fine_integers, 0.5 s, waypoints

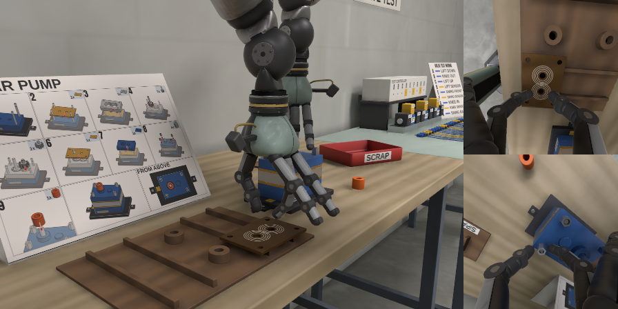R 477 -46 113, 0 1 -100, -65 76 0, 21, tips 0 -20 145, 23 103 128, 0 19 147, -23 102 130. L 343 229 66, 0 0 -100, 100 -1 0, 23, tips 0 21 145, 23 -103 129, 0 -20 146, -23 -103 129. Base. Camera -32 737 287, 65 -73 -21, -75 -66 -1
47683,-4552,11307,-10866,29409,59,2058,0,-1975,14478,2303,10347,12841,0,1853,14664,-2303,10178,12973,34294,22890,6572,-22316,-22095,-82,2348,0,2122,14463,2303,-10257,12899,0,-1996,14637,-2303,-10314,12872,0,0,0

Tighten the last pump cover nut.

47699,-4360,11333,-24816,19225,16,2083,0,-2029,14538,2303,10329,12861,0,1822,14676,-2303,10214,12940,34324,22940,6606,-22310,-22098,-87,2317,0,2097,14455,2303,-10295,12860,0,-2006,14632,-2303,-10364,12826,-4,-6,-1
